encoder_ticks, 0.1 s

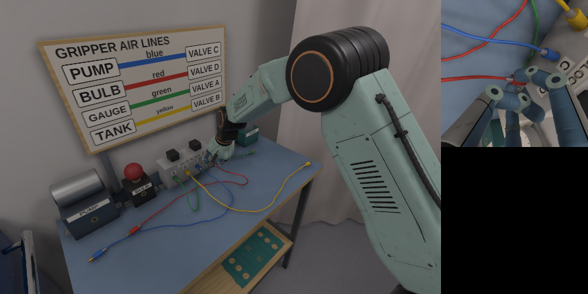R joints 23 26 95 16 27 -20, 556 -224 57, 38 -9 -92, 89 -23 39, 19, tips 0 28 101, 11 1 142, -12 2 142. Torso joints 200. Base. Camera 142 269 564, 51 -66 -55, -80 -60 -3
2308,2346,3126,2225,2360,1824,19,0,28,101,11,1,142,-12,2,142,200,0,0,2048

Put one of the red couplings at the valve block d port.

2305,2365,3104,2220,2360,1832,4,0,28,101,-7,-1,131,8,0,132,200,0,0,2048
